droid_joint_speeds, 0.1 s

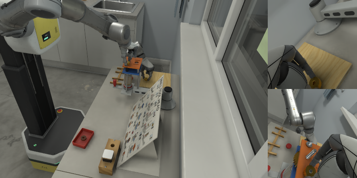R joints 111 54 -113 116 106 -20 1, 597 -48 289, -1 -1 -100, 31 95 -1, 11, tips 15 31 134, 17 69 135, 7 48 68, -11 46 61. L joints 46 49 -70 95 33 -46 52, 690 203 30, 0 0 -100, -94 34 0, 12, tips 15 -30 134, 17 -68 135, 7 -49 67, -11 -47 60. Torso joints 728. Base. Camera 779 -954 816, -12 78 -61, 98 19 5

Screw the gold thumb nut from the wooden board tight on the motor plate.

[0.00, 0.10, -0.29, 0.20, -2.19, 0.07, 2.51, 1.00, 0.000, 0.000, 0.000, 0.000, 0.000, 0.000, 0.000, 0.000, 0.000, 0.000, 0.000, 0.000, 0.02, 0.00, 0.00, 0.02, 0.01, -0.02, 0.00, 1.00, 0.000, 0.000, 0.000, 0.000, 0.000, 0.000, 0.000, 0.000, 0.000, 0.000, 0.000, 0.000, -0.010, 0.000, 0.000, 0.00]
